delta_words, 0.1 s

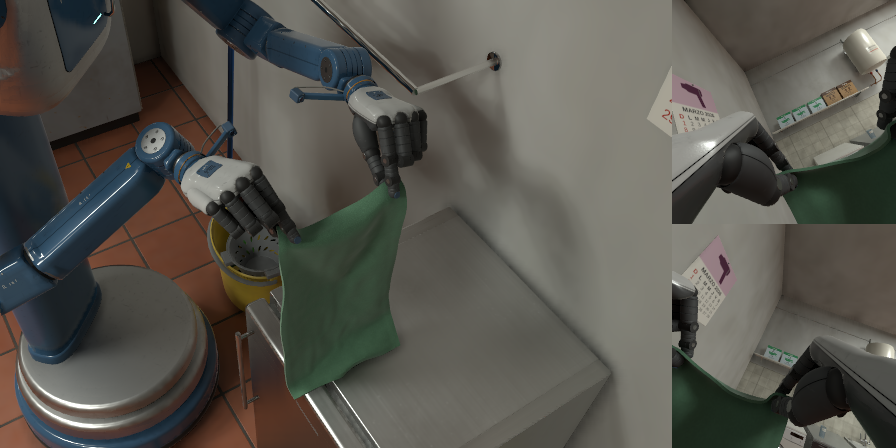R -38 909 772, 69 53 -49, 29 -82 -49, 0, tips 22 54 178, 25 73 179, 9 64 89, -14 61 79, -31 59 72. L 138 907 887, 22 63 -74, -38 76 53, 0, tips 23 -53 177, 24 -73 178, 9 -64 89, -15 -61 79, -31 -59 73. Camera 2176, 3 75 66, 100 -4 0

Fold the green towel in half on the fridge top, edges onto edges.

R left 10 down 17 away 16 tipaway 1 tipleft 1t503532488i504470486m500499500r500500500l501500500 L left 12 down 16 away 15 tipaway 1 cw 1 tipleft 1t501471489i506530486m500500500r500500500l501500500
